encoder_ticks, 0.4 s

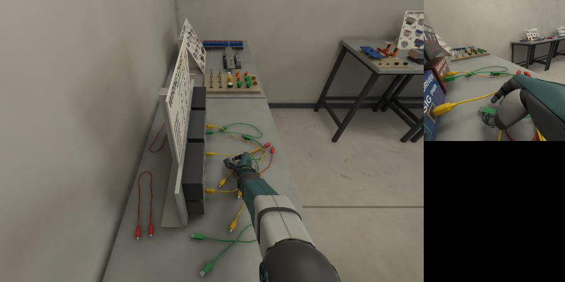R joints -91 59 74 -9 60, 6 785 28, -53 48 -70, 67 74 0, 16, tips 15 25 124, 15 68 125, 7 44 74. Torso joints 598. Base. Head 92 46. Camera -62 254 701, -2 70 -72, 100 3 0
1009,2714,2895,1945,2728,16,15,25,124,15,68,125,7,44,74,598,0,0,2048,3091,2569

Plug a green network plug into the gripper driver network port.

1008,2725,2912,1892,2754,16,15,24,124,15,68,125,7,44,75,598,0,0,2048,3091,2569
